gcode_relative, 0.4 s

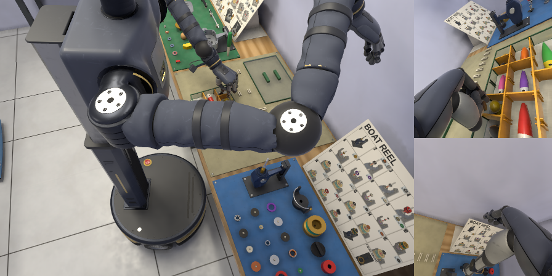R 593 -9 1282, 0 0 -100, 100 0 0, 96, tips 15 -12 123, 21 106 124, 4 106 125, -13 107 122, -28 104 102. L 349 245 819, 21 -17 -96, -75 60 -27, 0, tips 21 -44 80, 18 -48 125, 6 -43 75, -10 -40 67, -22 -39 60. Base. Camera 229 -564 1764, 2 53 -85, 100 0 3

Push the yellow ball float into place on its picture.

T2 G91 G1 X-0.1 Y0.2 Z-10.5
